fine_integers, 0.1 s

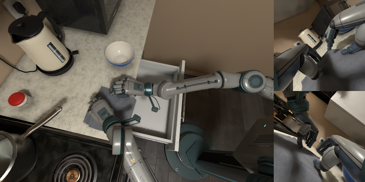R 668 353 941, 52 56 -64, 44 47 77, 31, tips 14 24 122, 21 70 123, 4 70 123, -12 70 119, -28 72 108. L 666 430 934, 45 -3 -89, -89 2 -45, 28, tips 16 -27 122, 21 -70 123, 4 -70 123, -13 -70 119, -28 -72 108. Camera 461 439 1480, 27 -29 -92, -66 -75 5
66756,35286,94112,9525,24162,11316,3116,1376,2399,12203,2120,6992,12282,371,7038,12281,-1218,7027,11919,-2764,7201,10792,66637,42987,93375,-19495,19946,-4882,2784,1561,-2739,12165,2059,-7028,12268,430,-7017,12293,-1271,-7035,11928,-2759,-7216,10791

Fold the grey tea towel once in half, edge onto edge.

66791,35489,93704,9515,24170,11326,3979,1413,1579,12324,2116,7041,12250,372,6967,12277,-1215,7034,11917,-2757,7224,10822,66778,43099,93068,-19495,19949,-4852,3266,1382,-2315,12266,2072,-7041,12249,433,-7021,12290,-1257,-6989,11948,-2755,-7234,10822
